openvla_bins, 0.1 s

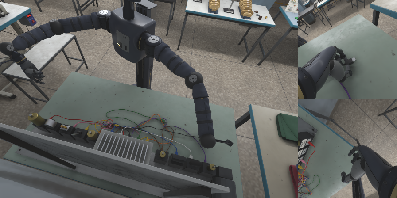R -668 -120 896, 82 51 26, -50 44 74, 42, tips 14 8 118, 15 86 119, 6 43 74, -10 41 66, -22 40 59. L 360 256 888, 18 66 73, -25 75 -62, 5, tips 18 -33 106, 18 -60 108, 7 -46 62, -10 -43 55, -22 -42 50. Base. Camera 862, 5 -57 -82

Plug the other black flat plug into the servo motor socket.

139 130 126 128 116 125 114 130 127 127 128 128 128 128 128 128 128 128 128 128 128 128 129 127 125 124 127 130 0 128 128 128 128 128 128 128 128 128 128 128 128 128 128 128 128 128 128
